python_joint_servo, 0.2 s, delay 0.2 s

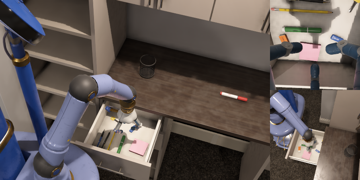R joints -60 27 5 113 -3 40 3, 245 377 713, 0 0 -100, 44 90 0, 46, tips 0 -34 136, 26 15 133, -26 15 133. Torso joints 349. Camera 517 -525 2072, -17 64 -75, 95 30 4
arm.servo_j([-1.043, 0.479, 0.084, 1.976, -0.056, 0.693, 0.047])
arm.gripper.move(0.046)
arm.move_thumb(0.000, -0.034, 0.136)
arm.move_index(0.026, 0.015, 0.133)
arm.move_middle(-0.026, 0.015, 0.133)
torso.move(0.349)

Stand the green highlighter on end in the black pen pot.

arm.servo_j([-1.090, 0.574, 0.031, 1.996, -0.047, 0.570, 0.085])
arm.gripper.move(0.042)
arm.move_thumb(0.000, -0.030, 0.133)
arm.move_index(0.024, 0.014, 0.132)
arm.move_middle(-0.024, 0.014, 0.132)
